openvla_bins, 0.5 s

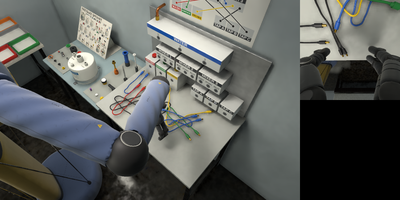R 24 161 1214, 1 64 77, 66 57 -48, 111, tips 0 -71 177, 15 63 178, -15 62 178. Base. Camera 1961, -6 -60 -80

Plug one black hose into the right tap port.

126 121 133 132 170 185 125 128 139 127 128 114 121 128 114 120 128 128 128
